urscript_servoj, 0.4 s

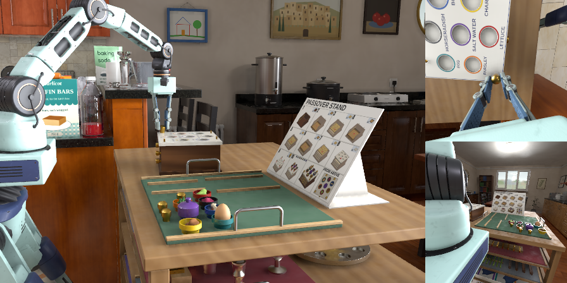R joints -44 41 -3 73 2 66 117, 467 401 151, 0 0 -100, -97 -25 0, 24. Torso joints 376. Base. Camera 277 -1269 376, 22 96 -17, 97 -23 1
servoj([-0.7688, 0.7095, -0.0451, 1.2804, 0.0359, 1.1552, 2.0379])
rq_move(211)
set_torso([0.376])
set_base([0.000, 0.000, 0.0000])

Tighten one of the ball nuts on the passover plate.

servoj([-0.7829, 0.7095, -0.0682, 1.2818, 0.0499, 1.1524, 2.1253])
rq_move(255)
set_base([0.000, 0.000, -0.0004])
